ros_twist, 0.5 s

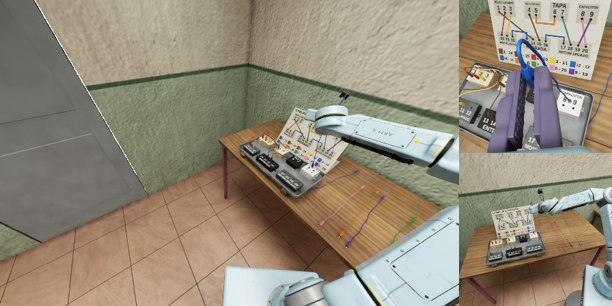R 623 -176 445, 84 -43 -35, -45 -89 0, 9. Base. Camera 25 190 740, 76 5 -65, 6 -100 0

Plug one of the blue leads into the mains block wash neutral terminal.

twist: {linear: {x: 0.002, y: 0.000, z: 0.000}, angular: {x: 0.00, y: 0.00, z: 0.00}}
gripper: {position: 0.000}
cmd_vel: {linear: {x: 0.000, y: 0.000}, angular: {z: 0.000}}
